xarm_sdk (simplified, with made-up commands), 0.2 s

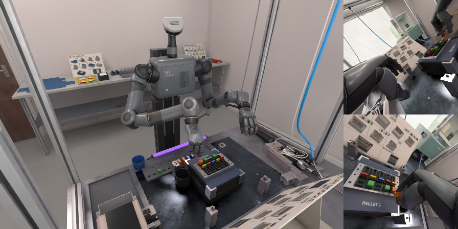R 581 -108 153, -1 0 -100, 96 -29 -1, 0, tips 15 34 123, 24 58 125, 6 44 64, -14 42 56. L 549 205 163, 42 -20 -88, -81 35 -47, 55, tips 17 -11 124, 27 -82 125, 6 -83 125, -16 -84 121. Base. Camera 1126 -445 692, -82 33 -47, 38 92 -3
right.set_servo_cartesian([580.6, -107.7, 153.3, -179.6, 0.3, 73.1])
right.set_gripper_position(2)
right.move_thumb(14.7, 34.2, 122.8)
right.move_index(24.5, 57.9, 124.7)
right.move_middle(5.6, 43.9, 63.5)
right.move_ring(-13.5, 42.2, 56.4)
left.set_servo_cartesian([549.4, 204.6, 163.0, -152.1, -1.0, -113.7])
left.set_gripper_position(488)
left.move_thumb(16.9, -11.1, 123.9)
left.move_index(26.8, -82.4, 124.8)
left.move_middle(5.6, -83.0, 124.6)
left.move_ring(-15.9, -83.5, 121.1)
base.move(0.0, 0.0, 0.0)

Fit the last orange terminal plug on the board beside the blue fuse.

right.set_servo_cartesian([598.1, -68.2, 156.9, -179.9, -0.1, 73.1])
right.move_thumb(20.1, 51.3, 116.8)
right.move_index(22.5, 40.7, 117.2)
right.move_middle(5.6, 43.9, 63.4)
right.move_ring(-13.4, 42.2, 56.3)
left.set_servo_cartesian([549.1, 204.7, 163.1, -152.1, -1.0, -113.7])
left.set_gripper_position(489)
left.move_thumb(17.0, -10.9, 123.9)
left.move_index(26.6, -83.3, 124.8)
left.move_middle(5.6, -82.7, 124.7)
left.move_ring(-16.3, -83.9, 121.1)
